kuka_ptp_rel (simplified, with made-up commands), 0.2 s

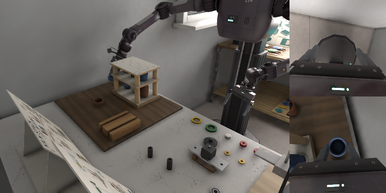R joints 61 67 -85 63 -35 -3 94, 591 -547 775, 50 -7 -87, -14 -99 0, 51. L joints -42 32 -27 124 -4 -56 49, 213 115 679, 22 -18 -96, 5 -98 20, 110. Torso joints 707. Base. Camera 1254 541 1322, -57 -66 -49, -75 66 -1

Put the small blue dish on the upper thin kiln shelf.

R: PTP_REL {A1 4.47, A2 2.94, A3 -1.80, A4 4.72, A5 -2.97, A6 -0.53, A7 0.94}
R: GRIP(44.8)
L: PTP_REL {A1 0.06, A2 -0.03, A3 -0.03, A4 -0.19, A5 0.02, A6 0.14, A7 -0.02}
SET_torso({t1 1.0})
